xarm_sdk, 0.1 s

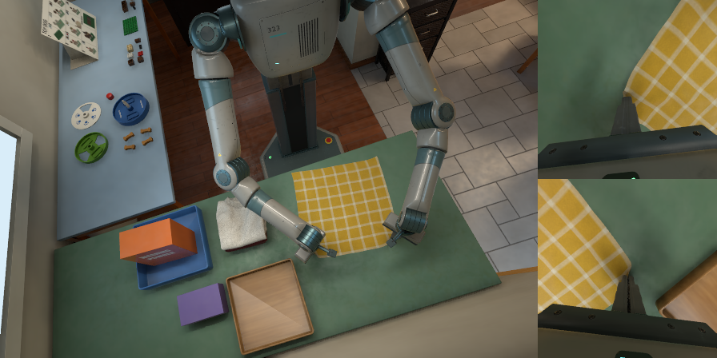R 659 -120 13, 1 0 -100, 63 -78 1, 2. L 688 210 13, 1 0 -100, -78 -63 -1, 0. Base. Camera 843 -139 1244, -40 -6 -91, 23 96 -16
right.set_servo_cartesian([658.6, -120.0, 13.4, 179.6, -0.4, 39.2])
right.set_gripper_position(13)
left.set_servo_cartesian([687.5, 209.6, 13.4, -179.6, -0.1, -50.9])
left.set_gripper_position(0)
base.move(0.0, 0.0, 0.0)

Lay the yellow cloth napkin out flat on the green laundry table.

right.set_servo_cartesian([659.0, -120.1, 19.5, 179.9, 0.0, 39.2])
right.set_gripper_position(10)
left.set_servo_cartesian([687.1, 210.3, 18.3, -180.1, 0.1, -50.9])
left.set_gripper_position(16)
base.move(-0.1, -0.2, 0.0)
